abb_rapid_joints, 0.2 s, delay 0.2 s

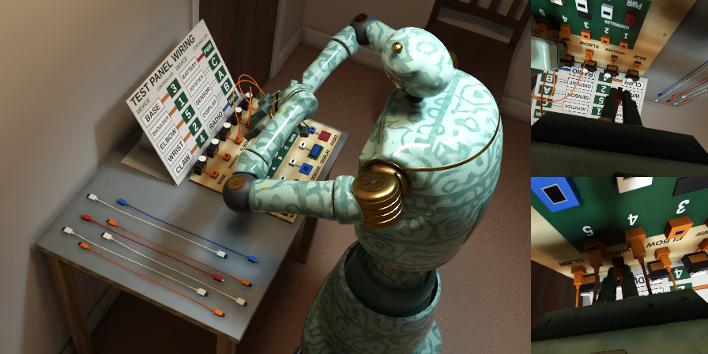R joints 87 40 -105 110 50 -78 112, 565 -164 46, 62 1 -79, -2 100 0, 12. L joints 82 14 -78 117 91 -139 143, 496 14 181, 58 2 -81, -3 100 1, 12. Torso joints 232. Base. Camera 32 1151 1433, 22 -61 -76, -90 -43 9
T_ROB_R: MoveAbsJ [87.2,40.0,-105.4,110.5,50.0,-77.5,112.0], vmax, fine, tool0;
T_ROB_R: g_MoveTo 11.8;
T_ROB_L: MoveAbsJ [81.6,14.1,-77.8,117.2,90.7,-139.4,142.5], vmax, fine, tool0;
T_ROB_L: g_MoveTo 11.9;
Set_torso [231.7];
Set_base [0.0,0.0,0.0];

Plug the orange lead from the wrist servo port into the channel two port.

T_ROB_R: MoveAbsJ [86.3,39.5,-105.7,109.2,49.7,-76.6,111.6], vmax, fine, tool0;
T_ROB_R: g_MoveTo 0.0;
T_ROB_L: MoveAbsJ [81.6,14.1,-77.7,117.0,90.7,-139.4,142.3], vmax, fine, tool0;
T_ROB_L: g_MoveTo 0.0;
Set_base [-0.2,-0.2,0.0];
